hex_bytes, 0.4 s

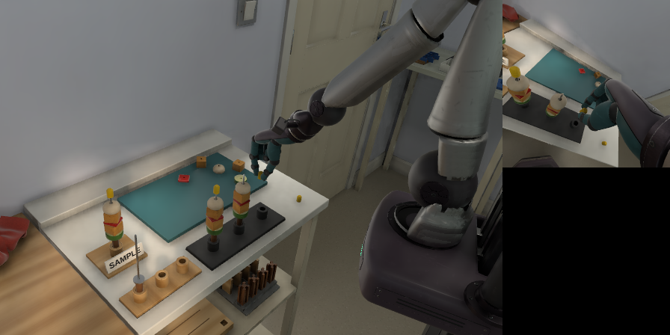R 72 553 824, -10 99 -10, -70 0 71, 1, tips 16 35 124, 16 57 125, 7 45 63, -10 43 56, -22 41 51. Camera 710, 5 55 83, 100 -9 0

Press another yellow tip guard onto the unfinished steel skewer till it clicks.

97F8236E68057FB75BFE87EA7BF80F7ED84781980180081D7FE7F0811807800810
